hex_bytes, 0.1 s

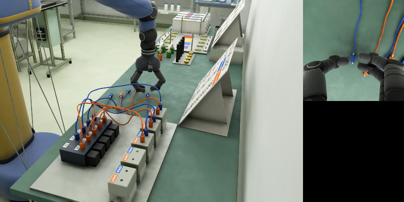R -6 588 1140, 0 100 0, -100 1 -9, 22, tips 0 -23 158, 15 21 160, -15 21 159. Camera 622, 1 49 87, 100 -2 0

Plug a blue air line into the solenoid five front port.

8037FF85880780480EE1480080C804800800800800800800
